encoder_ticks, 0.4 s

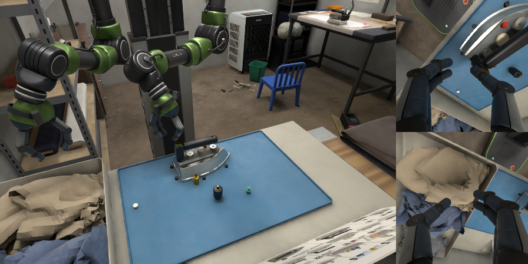R joints 27 -10 121 -23 -78 -145, 381 -423 1023, 0 0 -100, -44 90 0, 41, tips 0 -30 145, 12 29 147, -12 29 146. L joints -61 6 90 -40 -102 -86, 341 -102 944, 0 0 -100, 77 64 0, 33, tips 0 24 145, 12 -25 146, -12 -26 146. Torso joints 793. Base. Camera 975 -219 1419, -76 26 -59, 36 93 -4
2356,1929,3429,1785,1161,395,41,0,-30,145,12,29,147,-12,29,146,1358,2117,3077,1590,891,1068,33,0,24,145,12,-25,146,-12,-26,146,793,0,0,2048

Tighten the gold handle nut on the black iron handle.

2356,1930,3429,1785,1160,395,41,0,-30,145,12,29,147,-12,28,146,1369,2101,3095,1589,895,1058,41,0,33,147,12,-26,146,-12,-26,146,793,0,0,2048
